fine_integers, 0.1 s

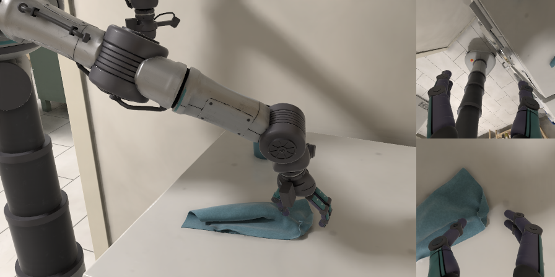R 414 -421 36, 33 13 -94, 63 -77 12, 49, tips 0 -31 96, 8 30 97, -8 30 97. L 271 -52 195, 0 0 -100, 0 -100 0, 83, tips 0 50 96, 8 -49 97, -8 -49 97. Camera 83 -926 456, 30 85 -43, 94 -35 -4
41387,-42089,3569,-28939,-10714,-5573,4950,0,-3103,9593,760,2965,9684,-760,2988,9696,27114,-5214,19479,-31410,-24,-6,8320,0,5004,9598,760,-4934,9671,-760,-4933,9671

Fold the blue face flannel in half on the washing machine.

40705,-41796,5028,-28459,-11357,-5595,5044,0,-3174,9562,760,3077,9627,-760,3149,9605,27122,-5197,19478,-31412,-25,-9,8320,0,5004,9598,760,-4934,9671,-760,-4933,9671
